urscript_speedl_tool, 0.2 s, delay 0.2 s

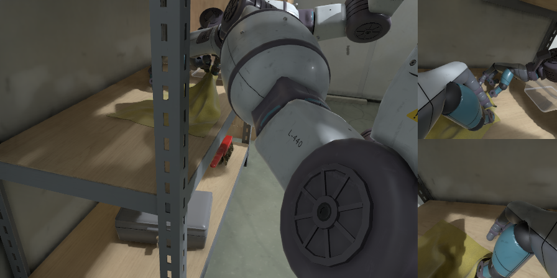R -109 288 899, -5 74 -67, -99 3 11, 31, tips 22 23 154, 22 94 155, 8 55 92. L 12 209 808, 17 74 65, 95 5 -31, 0, tips 22 -47 153, 25 -68 155, 9 -55 82. Camera 757, 2 45 89, 100 -4 0

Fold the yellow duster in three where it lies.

speedl(in_tool([0.002, -0.011, 0.000, -0.27, 0.02, 0.03]), a=5) # right
rq_move(239) # right
set_thumb([0.005, 0.049, -0.011]) # right
set_index([0.007, -0.049, -0.011]) # right
set_middle([0.000, 0.000, -0.007]) # right
speedl(in_tool([0.000, 0.000, 0.000, 0.00, 0.00, 0.00]), a=5) # left
rq_move(255) # left
set_thumb([0.000, 0.000, 0.000]) # left
set_index([0.000, 0.000, 0.000]) # left
set_middle([0.000, 0.000, 0.000]) # left
